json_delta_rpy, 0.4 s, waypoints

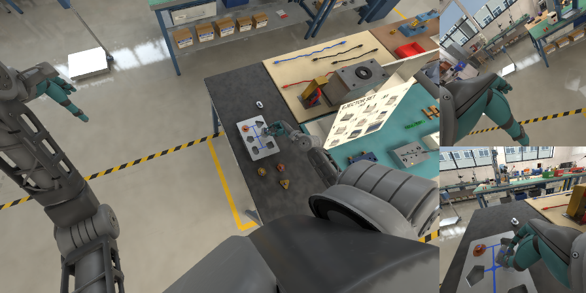R 311 -451 88, 44 45 -78, 69 -72 -3, 7, tips 21 32 124, 21 62 125, 7 45 63, -10 43 56. L 642 154 478, 0 0 -100, -100 0 0, 96, tips 15 12 123, 21 -106 124, 4 -106 125, -13 -107 122. Base. Camera 202 -30 834, 25 -18 -95, -59 -81 0

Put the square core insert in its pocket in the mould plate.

{"right": {"position": {"x": -7.9, "y": 3.7, "z": 1.1}, "rotation": {"roll": -4.6, "pitch": 1.7, "yaw": 2.4}, "grip": 0.00, "thumb": {"thumb_x": 3.1, "thumb_y": 23.4, "thumb_z": -9.1}, "index": {"index_x": -1.4, "index_y": -22.8, "index_z": -9.4}, "middle": {"middle_x": 0.0, "middle_y": 0.0, "middle_z": -0.1}, "ring": {"ring_x": 0.0, "ring_y": -0.4, "ring_z": 0.3}}, "left": {"position": {"x": 0.1, "y": -0.1, "z": 0.1}}}
